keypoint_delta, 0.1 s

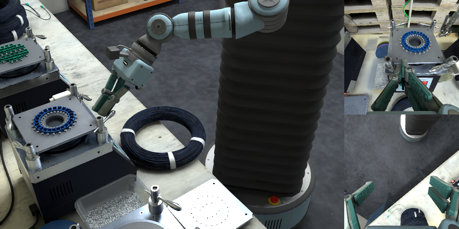R -140 476 1628, 0 100 0, -20 0 -98, 120. L -170 613 782, -60 70 -38, -53 0 85, 0. Camera 852, -1 63 78, 100 1 0

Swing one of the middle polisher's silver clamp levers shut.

R500500500501500500501500499 L524502486498501505503501497
